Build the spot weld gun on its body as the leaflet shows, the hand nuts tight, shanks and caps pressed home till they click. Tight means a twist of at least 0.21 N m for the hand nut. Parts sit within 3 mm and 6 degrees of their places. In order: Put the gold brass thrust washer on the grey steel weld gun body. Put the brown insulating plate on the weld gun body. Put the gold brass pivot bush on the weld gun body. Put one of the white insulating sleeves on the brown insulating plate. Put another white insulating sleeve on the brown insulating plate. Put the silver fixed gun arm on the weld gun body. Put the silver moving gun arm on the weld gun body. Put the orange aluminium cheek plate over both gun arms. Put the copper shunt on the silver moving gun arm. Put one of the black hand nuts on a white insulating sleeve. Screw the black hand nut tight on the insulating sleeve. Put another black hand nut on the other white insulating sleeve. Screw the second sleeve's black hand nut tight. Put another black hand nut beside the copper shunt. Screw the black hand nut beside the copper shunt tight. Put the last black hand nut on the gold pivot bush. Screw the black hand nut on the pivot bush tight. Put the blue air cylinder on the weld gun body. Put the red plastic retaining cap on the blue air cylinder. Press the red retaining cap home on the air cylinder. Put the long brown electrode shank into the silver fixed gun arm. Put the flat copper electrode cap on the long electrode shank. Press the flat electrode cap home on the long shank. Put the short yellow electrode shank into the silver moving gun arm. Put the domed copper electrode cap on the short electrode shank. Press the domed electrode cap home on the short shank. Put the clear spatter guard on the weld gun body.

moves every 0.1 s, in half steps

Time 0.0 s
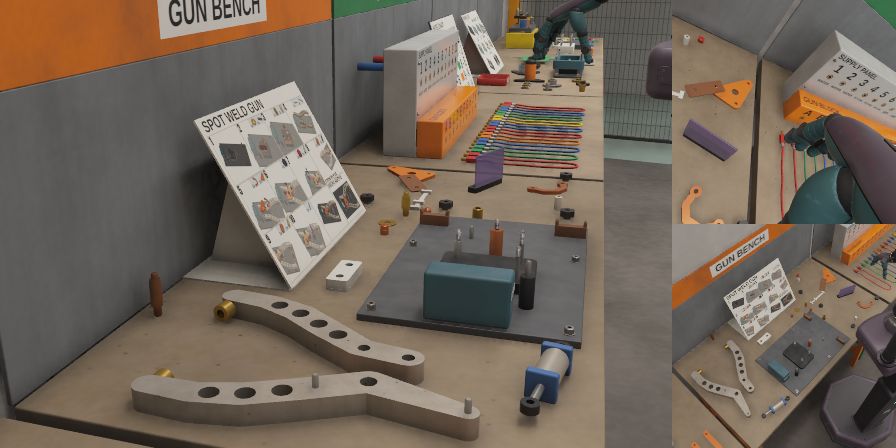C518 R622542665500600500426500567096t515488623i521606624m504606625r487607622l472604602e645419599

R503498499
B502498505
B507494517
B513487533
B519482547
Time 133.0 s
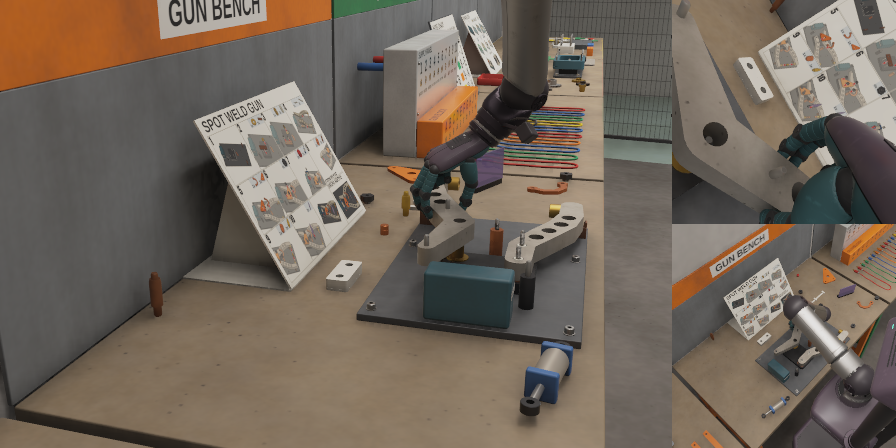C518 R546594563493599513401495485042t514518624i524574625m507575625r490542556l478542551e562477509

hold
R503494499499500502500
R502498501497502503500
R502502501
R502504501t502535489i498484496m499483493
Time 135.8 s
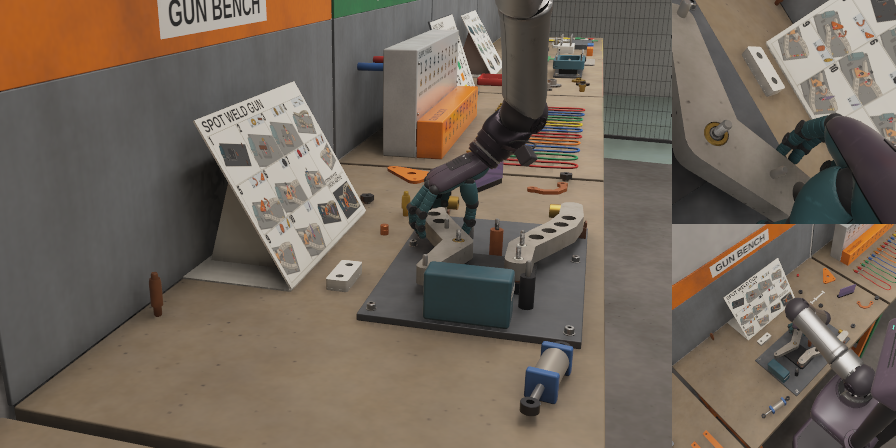C518 R546603563491599512401493486063t515507624i524585625m507586625r490541563l478540557e562485513

Rr500500502
Rl501499502
R501492498r500499501
R501484498r500499501
R503468499
R503454499
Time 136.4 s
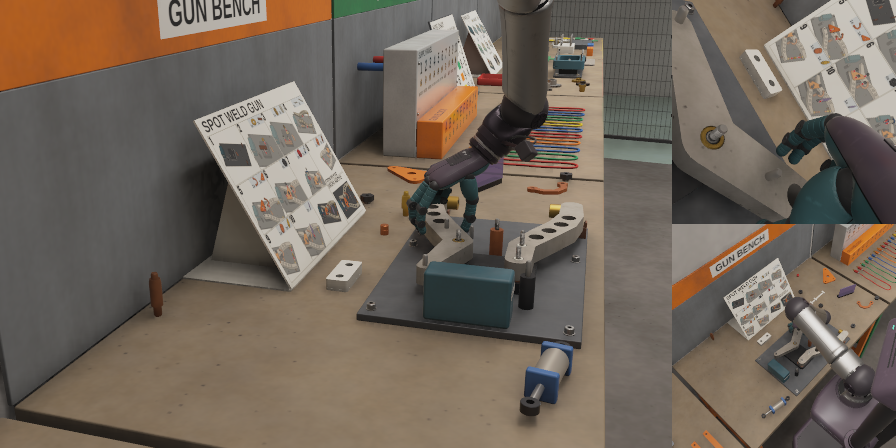C518 R546600563491599512401493486063t515508624i524585625m507586625r490540566l479539559e562483512

R503442499
R501442498
R501458498
R502476501
hold
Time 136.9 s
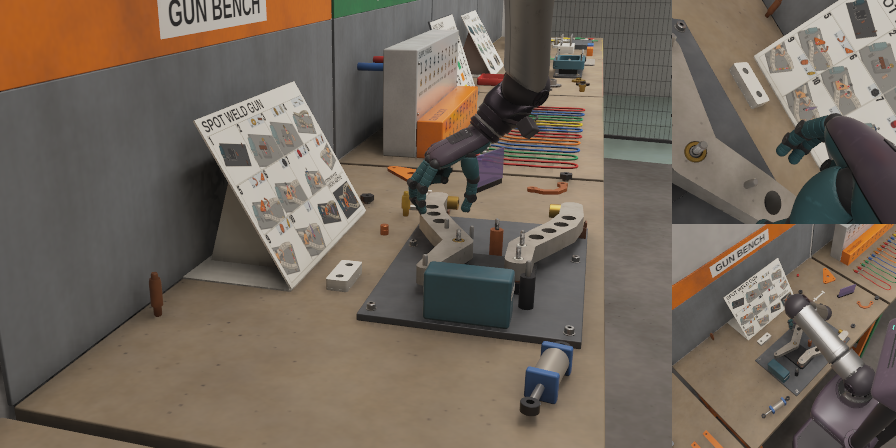C518 R546592563491599512401493486063t515508624i524585625m507586625r490540566l479539559e563476510

hold
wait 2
Ri499501500m500499500
Rt500496501i498506501m499487496
Rt500488500i495513500m498467479
Rt500483499i494517499m499461461
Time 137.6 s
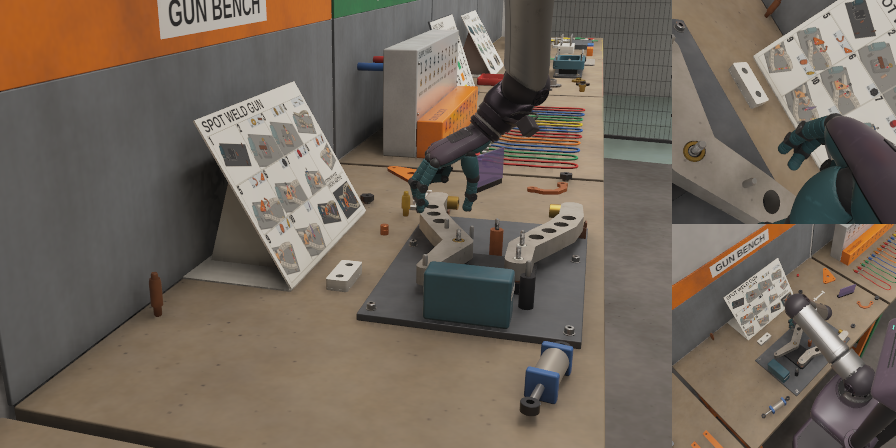C518 R546591563491599512401493486063t515506625i523590626m506578623r490540566l479539559e563475510

Rt500485498i493513498m501474457
Ri496507498m501490471
Rt500496499m501498487
Rm500499495
hold
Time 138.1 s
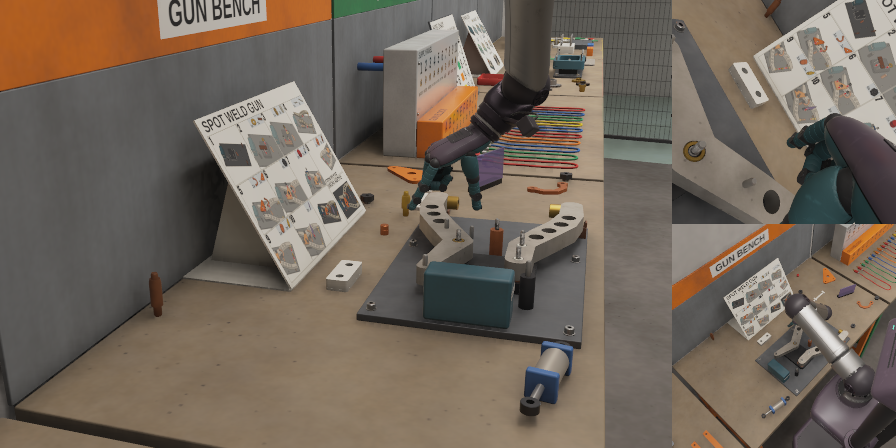C518 R546591563491599512401493486070t515488623i516603625m506544575r490540566l479539559e563475510

Rm500500499 B500499500
B500493500
B500483500
B500471500
B500461499
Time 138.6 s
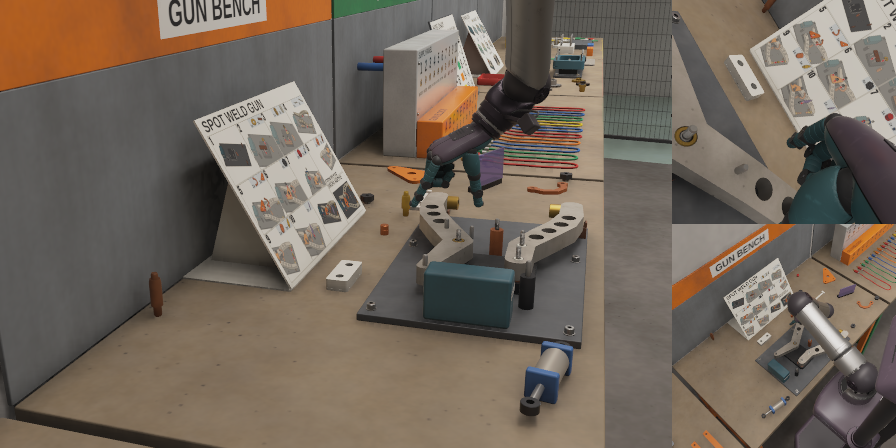C518 R548591567491599512401493486070t515488623i516603625m506544574r490540566l479539559e566475516

B501452499
B501446500
B500441500
B500437499
R503498499 B500434499
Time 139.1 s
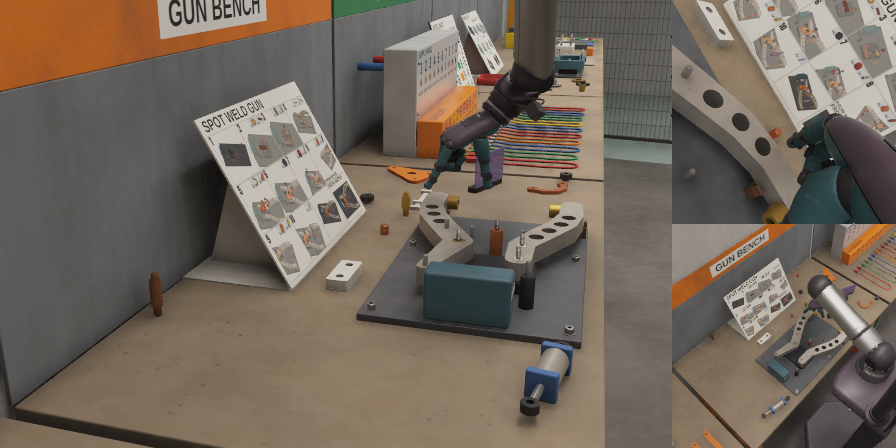C518 R559591599491599512401493486070t515488623i516603625m506544574r490540566l479539559e576475545

B501434500
B501436500
B500439499
B500445499
B500452500
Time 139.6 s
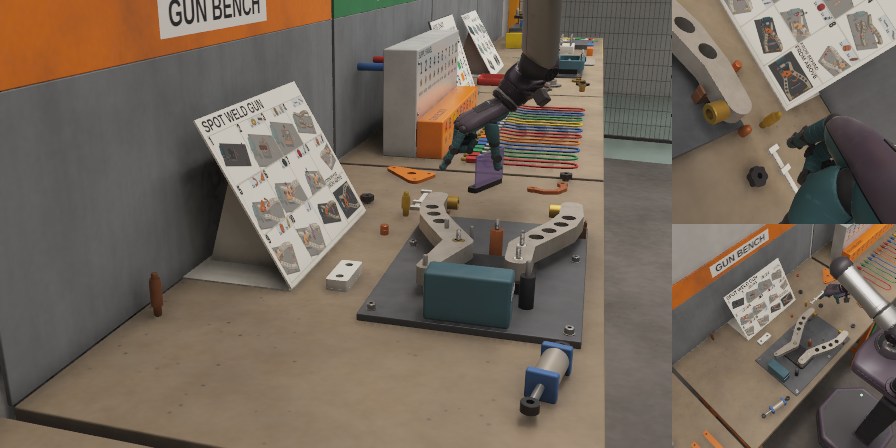C518 R570592632491599512401493486070t515488623i516603625m506544574r490540566l479539559e587475578

B500460500
B500469500
B500479499
B500490500
hold
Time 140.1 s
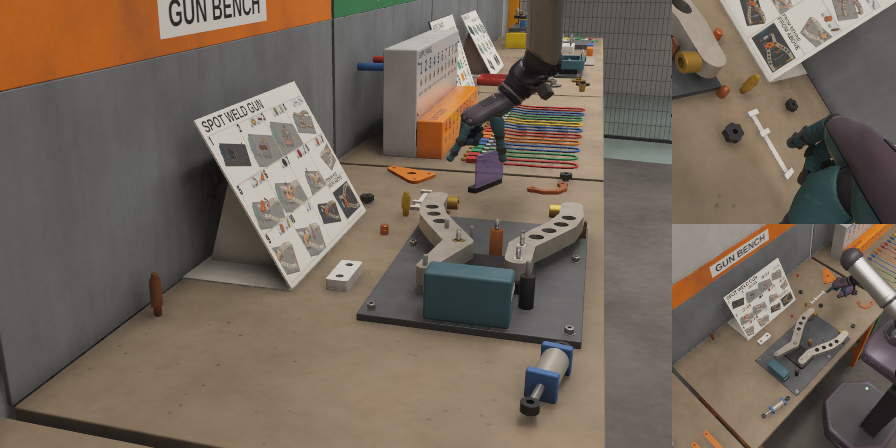C518 R575592646491599512401493486070t515488623i516603625m506544574r490540566l479539559e592475592

hold
hold
hold
R501478503t500502501i499498501
R497456507499504502500t500512502i499488501
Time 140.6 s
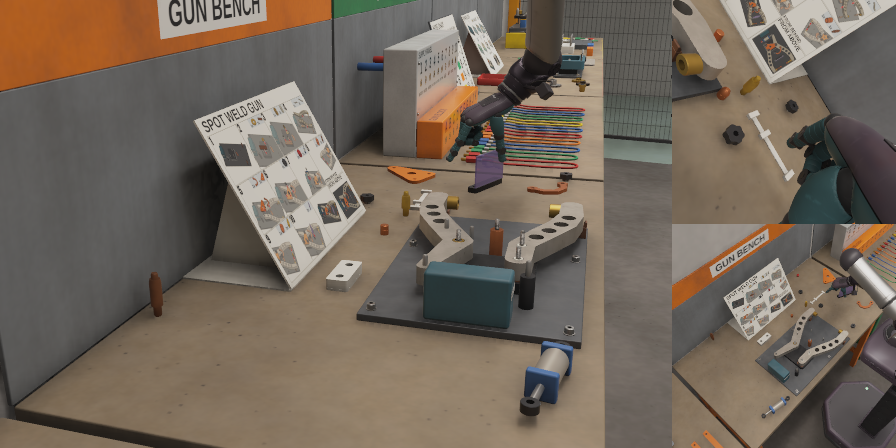C518 R575591646491599512401493486070t515488623i515602625m506544574r490540566l479539559e592475592

R488444521497512501500
R482448540497522503500t500513501i500489496
R475466561497532503500i500491489
R472486577494540504500i501489482
R470502587494544504500t500501497i500495489
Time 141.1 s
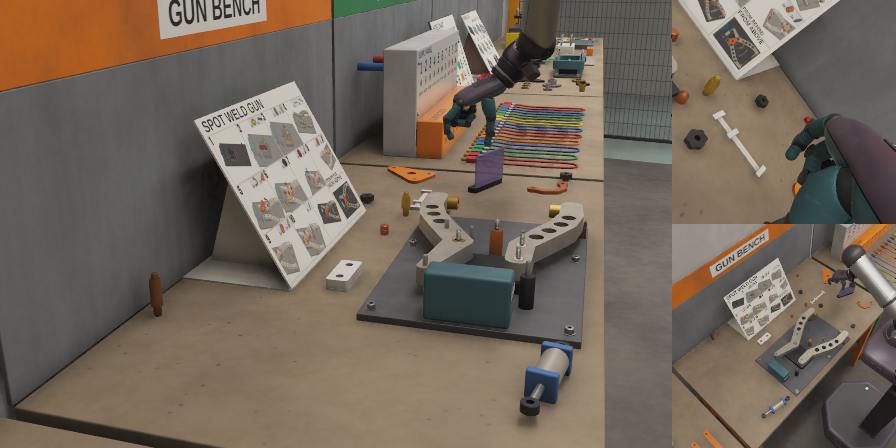C518 R571583654492599511400491502044t515504625i515581615m506544574r490540566l479539559e594470592

R469512591494546504500t501505493i501497493
R469514591494546504500t500510485i500499497
R469516591494548504500t501511489i500498499
R469516591496548505500t500506501i501495498m500500498r500500499l500500499
R469520591496548505500t500499502i500500499m501500500r500500501l500500501e503546528
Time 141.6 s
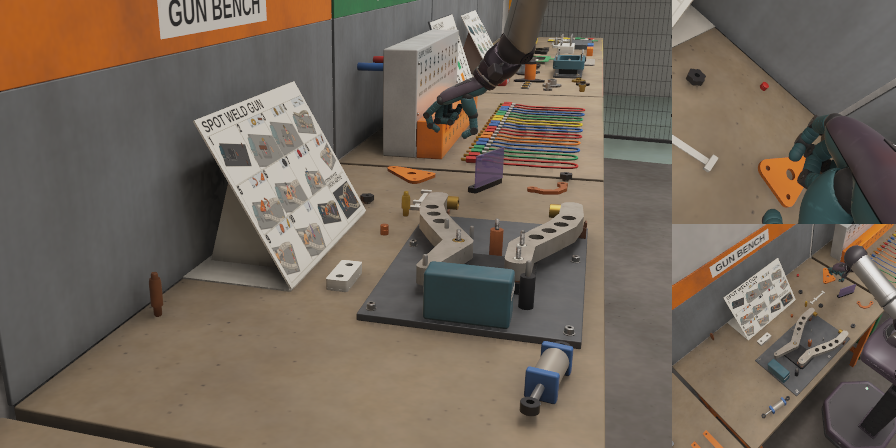C518 R564586673493599508406490534030t516515614i516577608m506544574r490540566l479539559e595476599

R469530591496548505500t500500494i500501499m500500501l500500501e504556530
R469546589496548505500t499502496i500499500m500499500r500500499l501500500e505574537
R472570577496542505500t499499496i500501501m499500500r501500500e508588536
R478588565497534503500t499499500i500499500r500500499
R486592542498524504500t501500496i500502500r500500501
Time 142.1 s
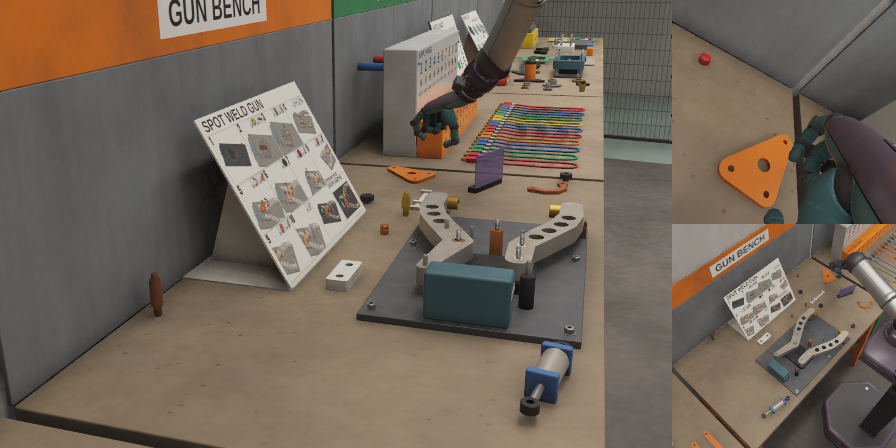C518 R559594688493600507420490559030t515515611i516577607m506543574r490540566l479539559e597490606

R494582524t501501496
R499556508
hold
hold
hold
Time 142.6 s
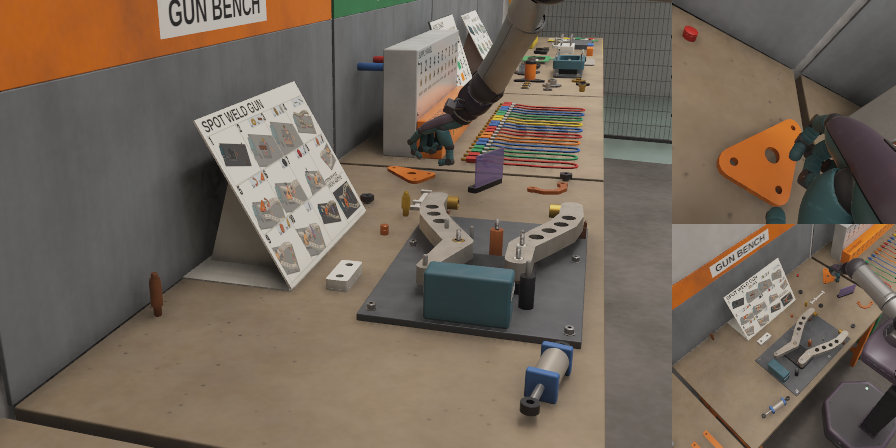C518 R557607693492599507425490565030t516516607i516578607m506543574r490540566l479539559e598500609

hold
hold
R493508501
R485518504
R481526505
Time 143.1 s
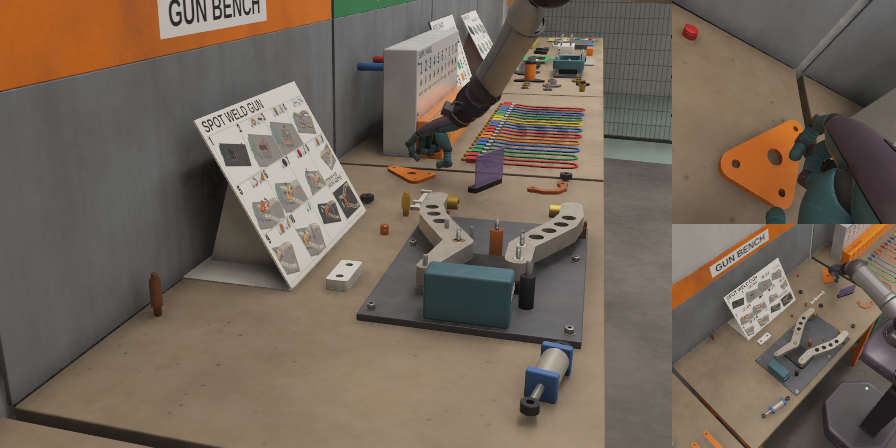C518 R556609693492599507425489565030t516516607i516578607m506543574r490540566l479539559e599502609

R481528505
R486526502500502500500
R493526501
R498528499
R501530498
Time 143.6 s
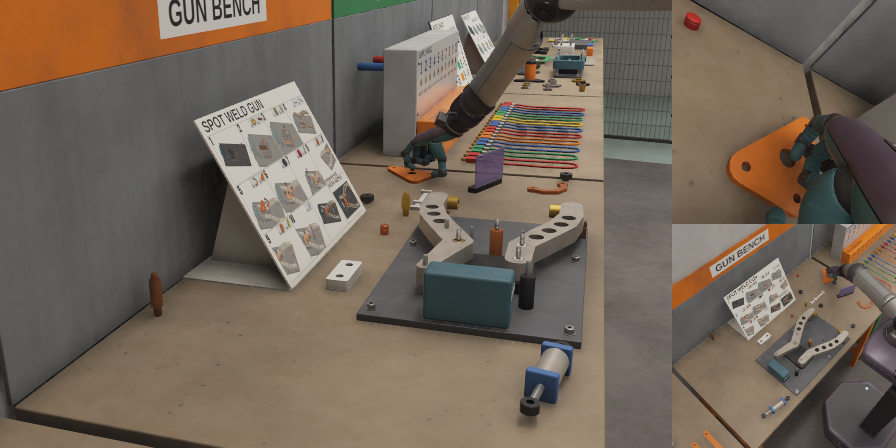C518 R553615694492599507425490566030t516516607i516578607m506543574r490540566l479539559e600508611

R501522498
hold
hold
hold
R503504499t500505499i500495500
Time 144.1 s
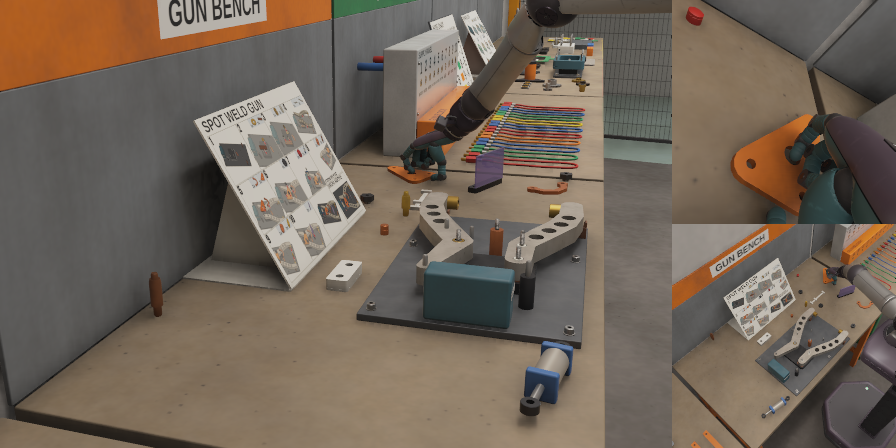C518 R553616694492599507425490566030t516516607i516578607m506543574r490540566l479539559e601511611

hold
R502502501
Rt501504500i500500501
Ri500501500
hold
Rt501502501
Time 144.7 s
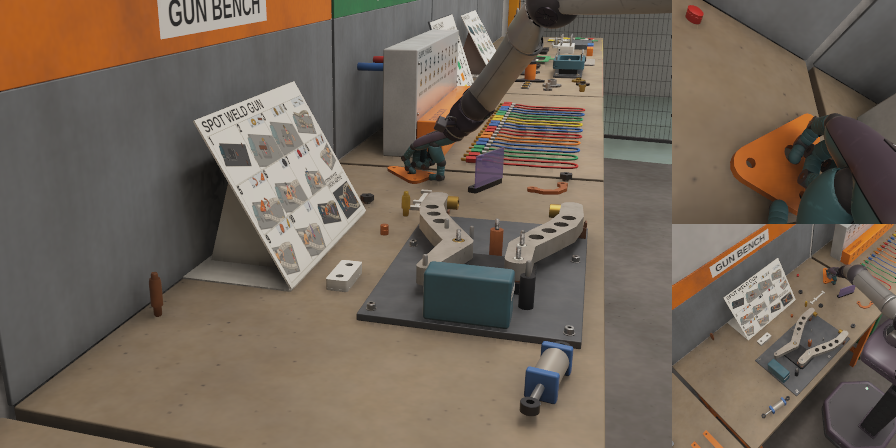C518 R553617694492599507425490566023t517522606i516575607m506543574r490540566l479539559e601511611

Rt500502500i501494499m501500499r500500499
R501500498t501508498i502489497m501500497r500500497l500500498
Rt501513496i502485495
Rt501512497i502488496m500500497r500500497l501500497
R502492496t501514496i502486495m500500497r500500497
R502480496m500500497r500500497l501501497
R501456498t501515495i502485494m500500497r500500497
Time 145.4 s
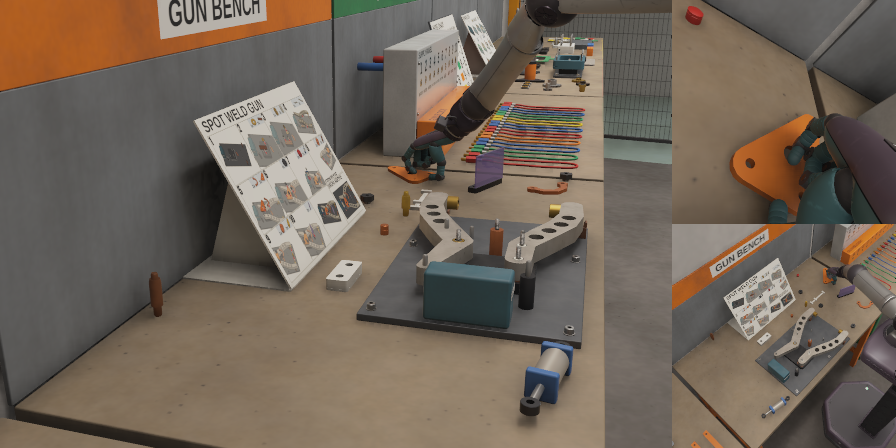C518 R553616694492599507425490566021t517522607i517573608m507544569r490540561l480539555e601510611

R502430496
R505418485500498500500m500500497r500501497l500500498
R504420467
R509438436500496500500m500500497l500500498e464426449
R511456406500494500500
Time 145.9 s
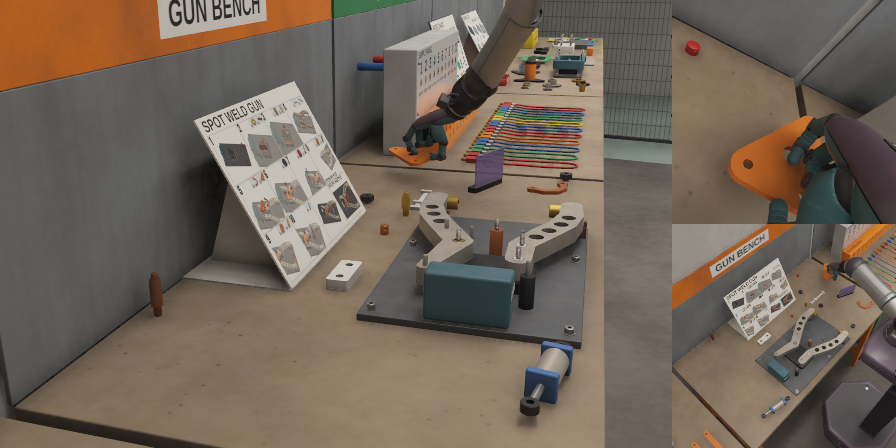C518 R553604691492599507425490565021t517522607i517573608m507544565r490541558l479540553e596496606

R514472379500492500500m500501498r499501498l500501499
R516478365501490498500
R518482355501490498500e456450397
R517484352500490500500r500502499l500501499e460458393
R517484352500490500500e465464391
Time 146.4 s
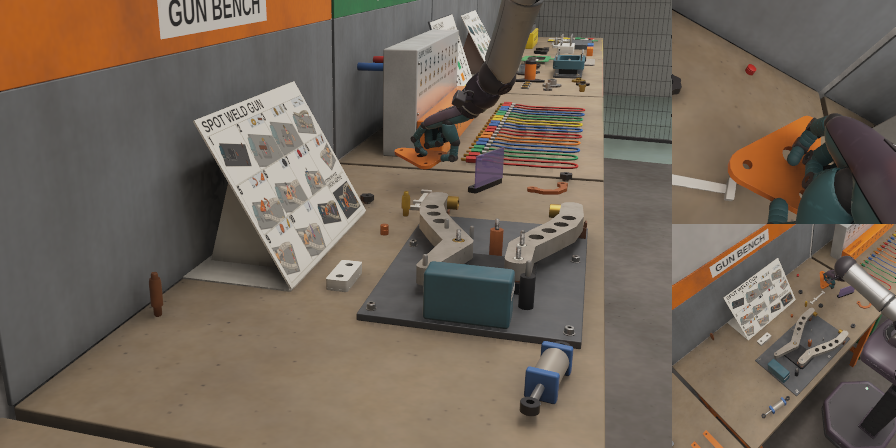C518 R556598664492599507421490560021t517523606i517572608m507545563r490542556l478541551e587485587

R517484352500490500500e473464392
R519484353500488500500e479468390
R519484353498490499500e484472388
R519484353498490499500
R516484354498490499500
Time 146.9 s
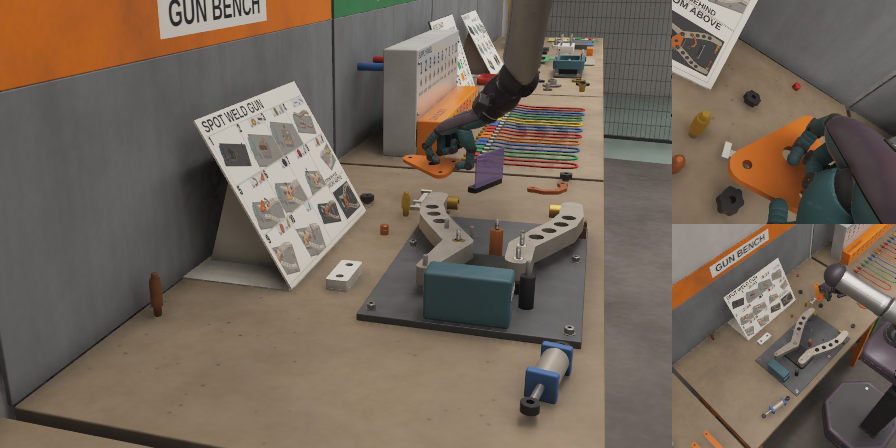C518 R559596637492599506417490555021t517523607i517572608m507545563r490543556l478541551e583478565

R519486353500490500500
R518486355500490500500e510476382
R519486353500490500500e517478378
R518484355500488500500e525478380
R518484355500488500500e533476381
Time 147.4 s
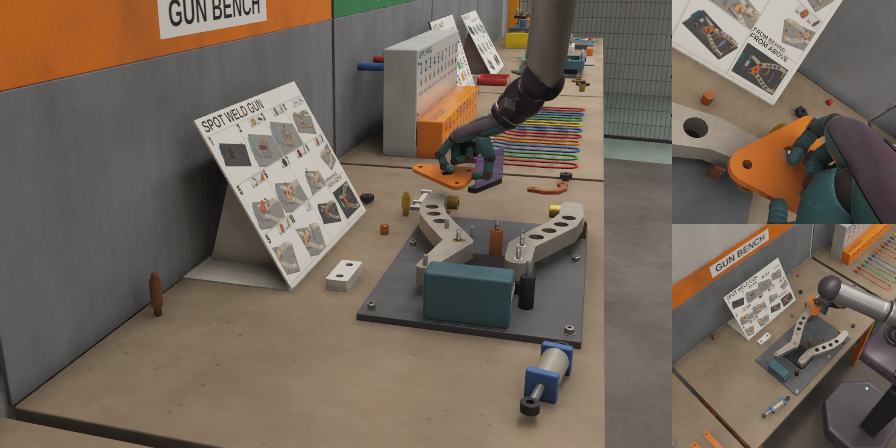C518 R562593605491599506413490548021t517523607i516573608m507545563r490543556l478541551e585473541

R520484356498490499500e542476381
R518484355498490499500
R518486355500490500500
R518486355500490500500
R520484356500490500500
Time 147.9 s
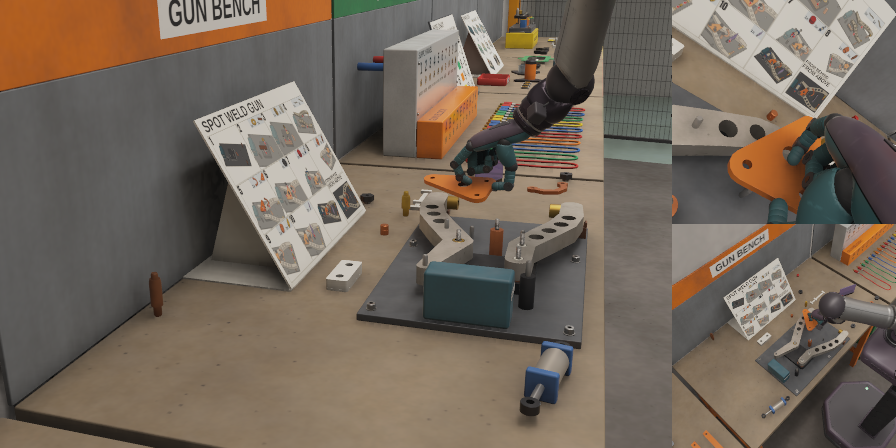C518 R565590578491599505410490543021t517523607i516573608m507545563r490543556l478541551e595468516

R520484356500490500500e591474389
R520484356500490500500e600476391
R520486356498490499500e610478395
R518486359498490499500e611482407
R516494376500490500500e600492422
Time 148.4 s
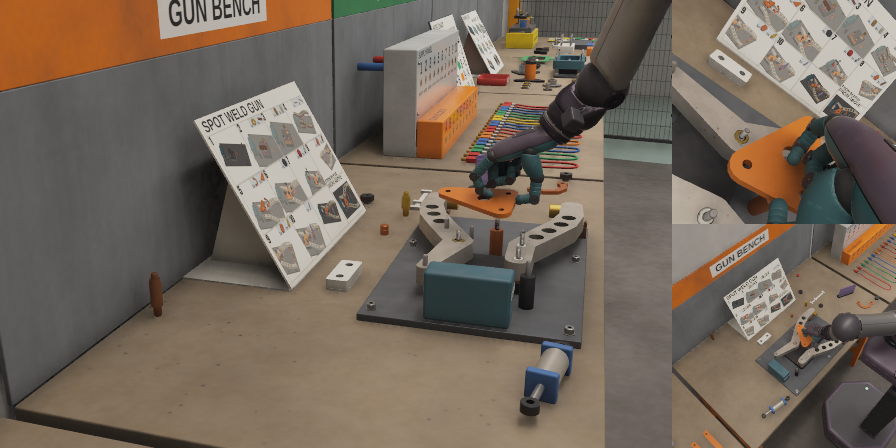C518 R569587546491600504407490536021t517523607i516573608m507545563r490543556l478541551e615463495

R514506399500492500500e580508437
R510528432
R508542462
R504536482
hold
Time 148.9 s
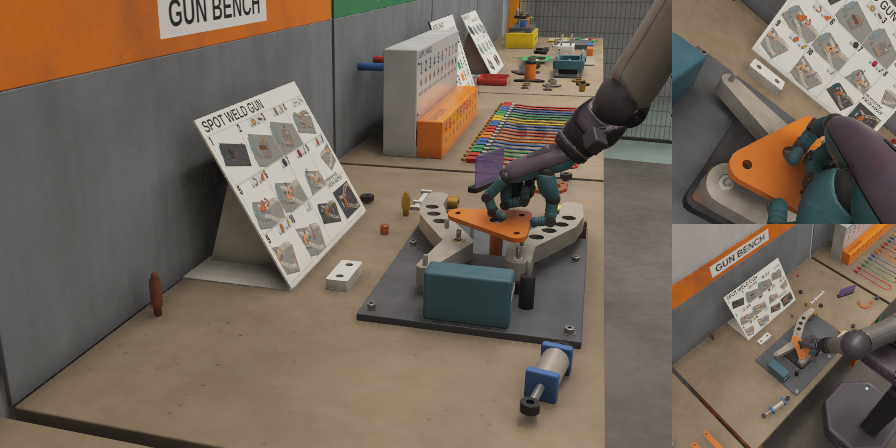C518 R571592532492600504406491533021t517523607i516573608m507545563r490543556l478541551e624468486

hold
hold
R504500502
hold
R504500502499498502500
R503502503493498506500
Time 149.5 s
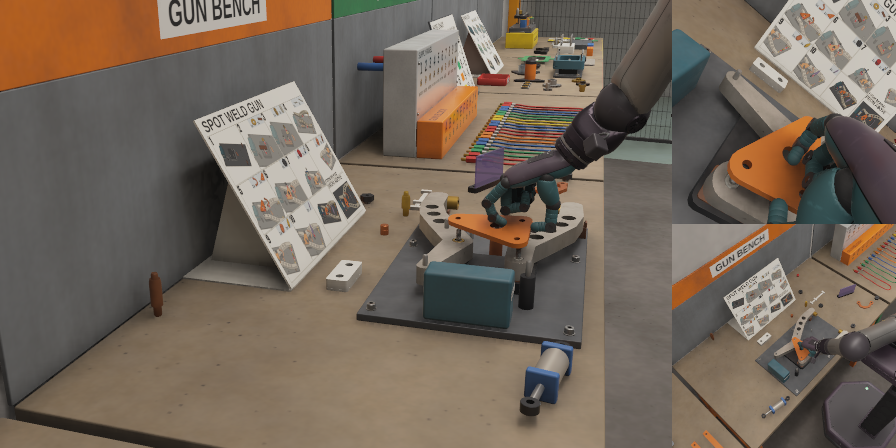C518 R571593532491600504406491533021t517523607i516573608m507545563r490543556l478541551e624469485

R507504505484496511500
R508506508478496514500
R508508506478494514500
R507506505484496511500
R505506502
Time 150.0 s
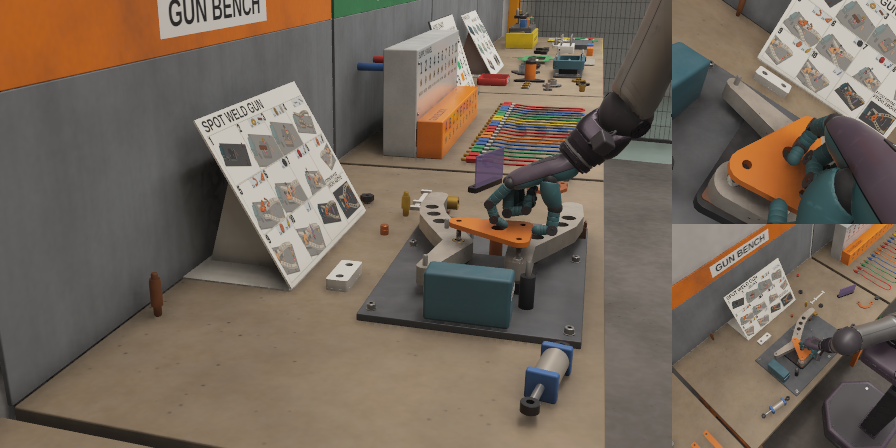C518 R571595532484598492406487531021t517522607i516573608m507545563r490543556l478541551e617472489

hold
R504504502497500501500
R502508501
R502514501
hold
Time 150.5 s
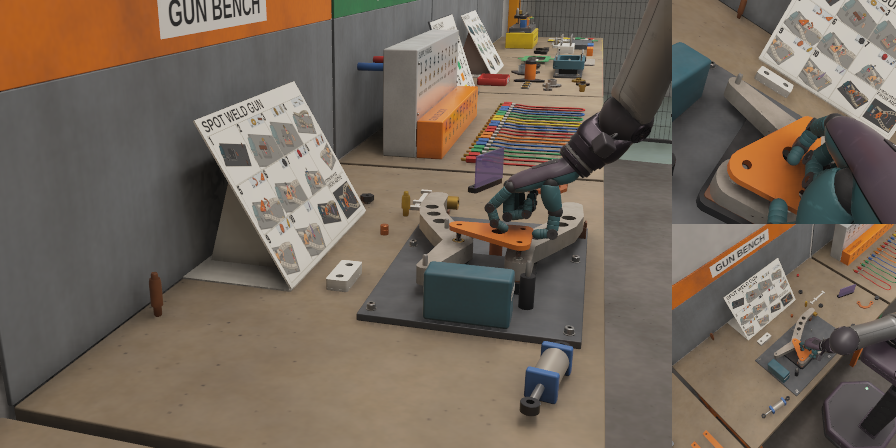C518 R571597532483598490406487531021t517522607i516573608m507545563r490543556l478541551e615474490

hold
Ri503484492
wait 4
R503498503
hold
hold
hold
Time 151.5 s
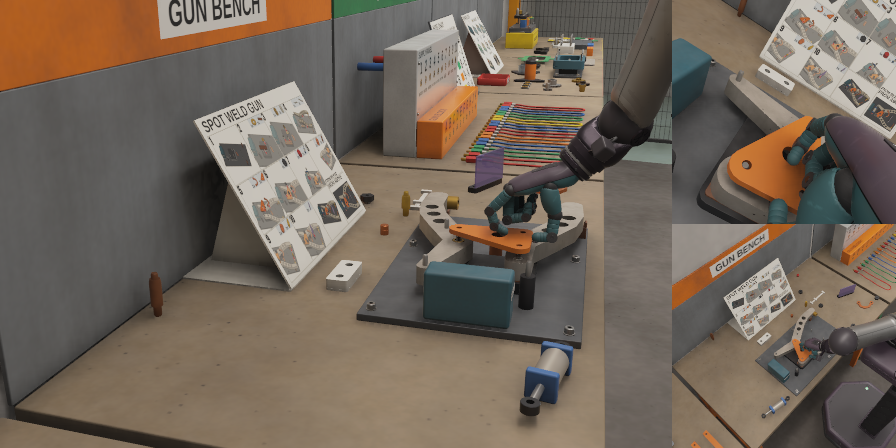C518 R571598532483598490406487531021t517522607i516573608m507545563r490543556l478541551e614475490

R502506501
R501514503497500501500
R501518503
R501516503
R502510501
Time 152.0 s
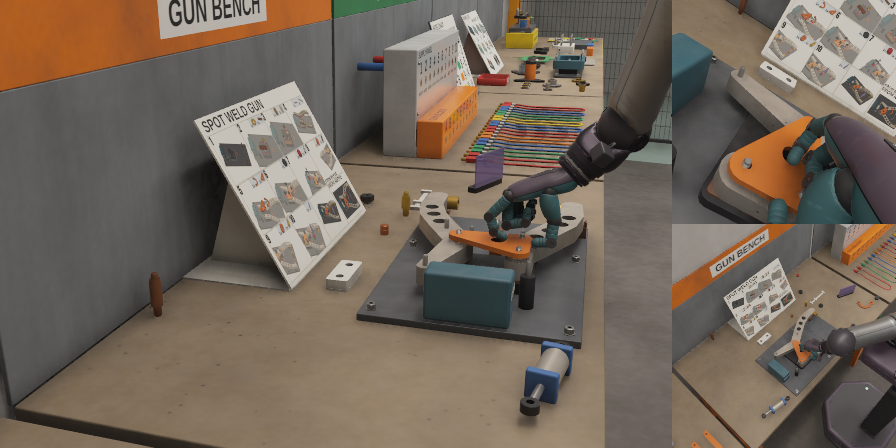C518 R571600532483598489406487531021t517522607i516573608m507545563r490543556l478541551e613478490

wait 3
R502500501t500507498i502491497
Rt500499500i500499500
Rt500498500i500502500
Rt499496500i499505500
Rt498494501i499507500m500499503r500499502l500499501
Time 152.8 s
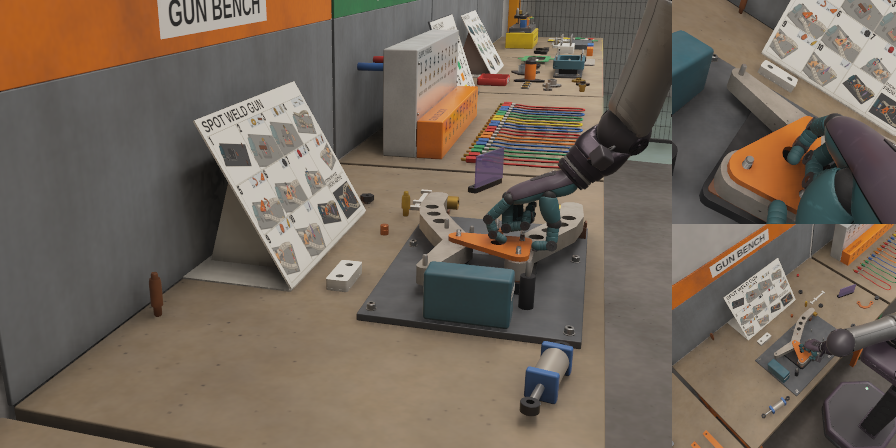C518 R571601532483598489406487531024t517520607i516575608m507545563r490543556l478541551e612479490

Rt499495500i499504499m500500506r500497503l500498505
Rt499496500m500498507r500499505l500499504
Rm500500506r500499503l501499503
Rt500499500m500500505r500501505l501499504
Rr500499505l501499504
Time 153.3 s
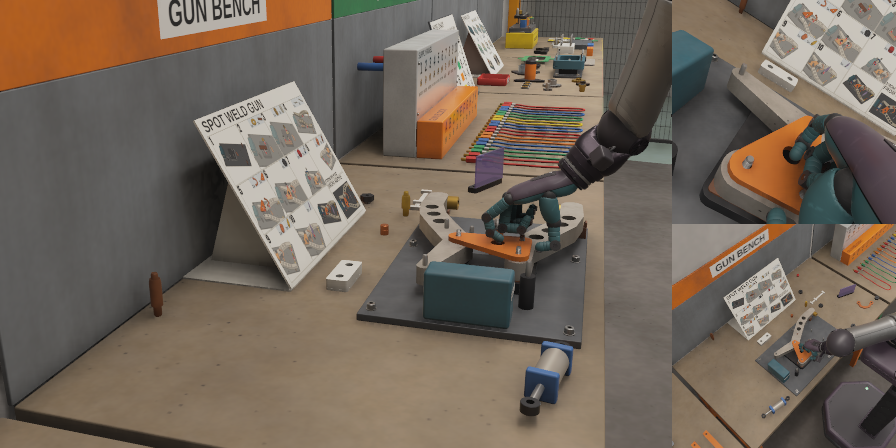C518 R571601532483598489406487531031t516515607i516579607m507543571r490541560l478540555e612479490

Rm500500502r500499505
hold
Rm500500501l500500501
R504494502
R504488502
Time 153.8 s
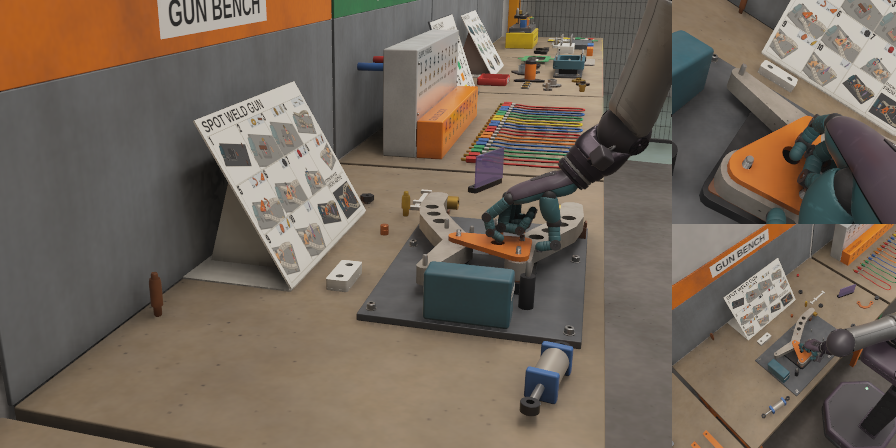C518 R571601532483598489406487531031t516515607i516579607m507544574r490540566l479539559e612478490

R502480501
R502480501
hold
hold
hold
hold
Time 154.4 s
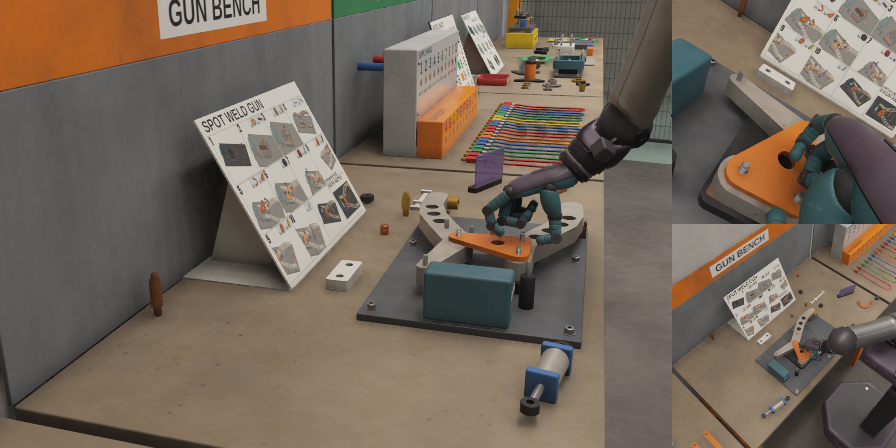C518 R571598532483598489406487531031t516515607i516579607m507544574r490540566l479539559e613475491

R502478510t501505499i501494500e506482501
R505462519501502498500t501506500i500499500
R508460545501504498500t500504499i500496499m500500499r500500499l500501499
R512472573501508498500t500504500i500495500m499500500r499500500l501500500
R516488608502510496500i500495501r499500500
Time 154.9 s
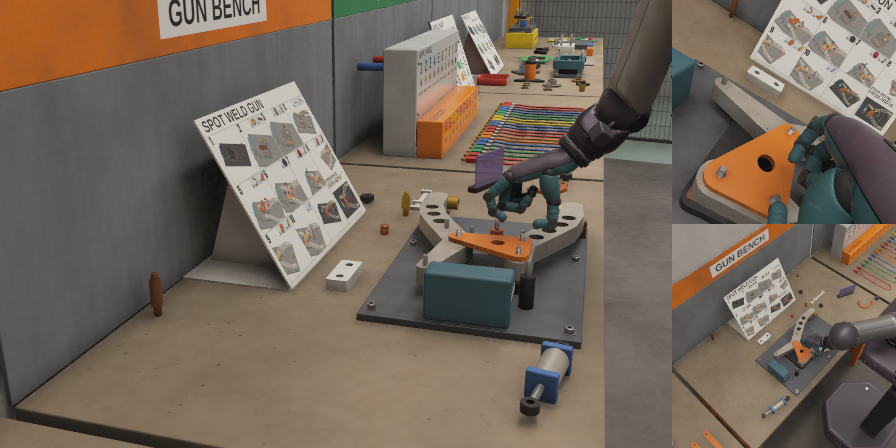C518 R572593538483598490406488533023t516521606i516574607m506544574r490540566l479539559e612471494

R518498628502514496500i501496501m500500501r500500501l500500501e429524567
R522506643502514495500t501502500i501496500e420534576
R522508648502516495500e421540585
R525508651502516495500t501503500i500498500e421538594
R527508652502516495500t500501499i500498499m500500499r500500499e427540601
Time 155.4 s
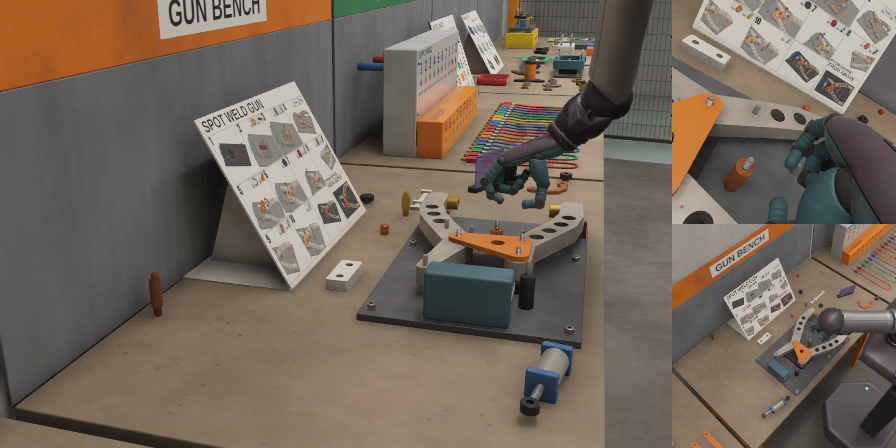C518 R575594565486599493410490542017t517524607i518568608m506544575r490540567l478539560e596477509

R534508651502516495500t500505498i501494498m500500497r500500497l501500498e433542606
R540506647502516495500t500500499i500498500m500500499r500500499l501500500e443542610
R550506644502516495500t500504499i500496499m500500499r500500499l501500499e450546609
R560508640504516495500t500499501i499503501m500500502r500500501l500500501
R571508636504516495500r500500501
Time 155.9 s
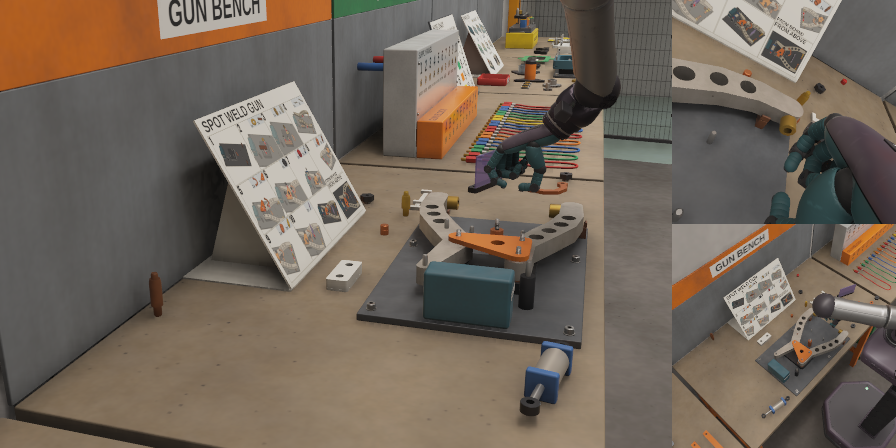C518 R583595595489599496414493551011t517528605i518564607m506543573r490540565l479539559e584486531

R580508631502516495500e471550620
R586508628502516495500e480556620
R590508623502516495500i500501500e489558620
R593508622502516495500e496554623
R595508621502516495500e504552624
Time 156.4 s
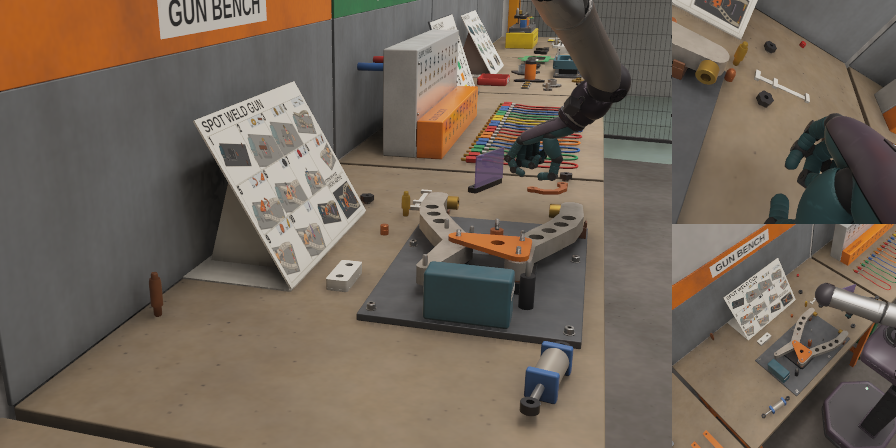C518 R599597621492600499420495560014t517526606i517567607m506544574r490540566l479539560e580496555

R595508621504516495500e513552624
R595508621504516495500e520546623
R593508620504516495500e528544620
R592510617502516495500e535544614
R586514608502514495500e538542602
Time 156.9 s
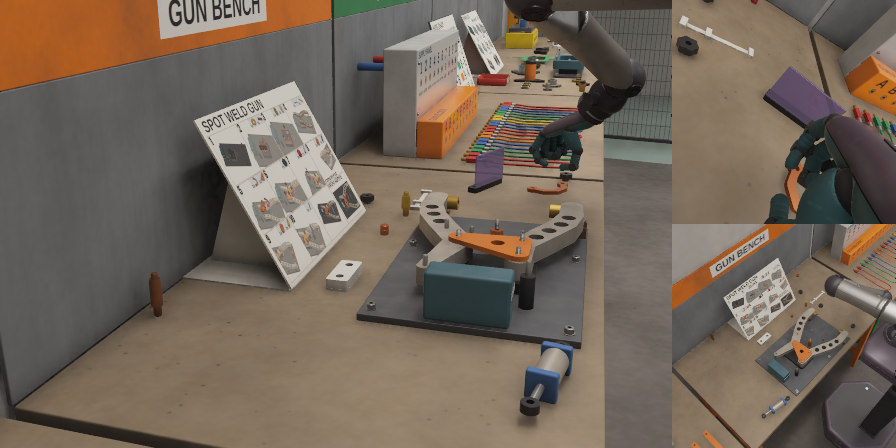C518 R616599643495600501427496568014t517526606i517568607m506544574r490540566l479539560e584506580

R575518592502512496500e536538586
R555532568503510497500
R536542542
R517536521
hold
